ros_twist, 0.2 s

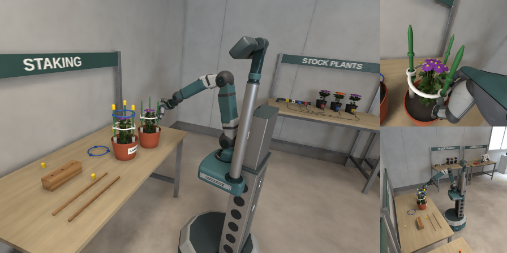R 610 -7 946, 24 36 -90, 83 -56 0, 7, tips 18 28 107, 18 63 108, 6 37 73. Base. Camera -307 1033 1461, 49 -79 -38, -83 -55 9

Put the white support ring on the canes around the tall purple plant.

twist: {linear: {x: 0.002, y: 0.002, z: -0.051}, angular: {x: 0.00, y: 0.00, z: 0.00}}
gripper: {position: 0.000}
thumb: {thumb_x: 0.000, thumb_y: 0.000, thumb_z: 0.000}
index: {index_x: 0.000, index_y: 0.000, index_z: 0.000}
middle: {middle_x: 0.000, middle_y: 0.000, middle_z: 0.000}
cmd_vel: {linear: {x: 0.000, y: 0.000}, angular: {z: 0.00}}
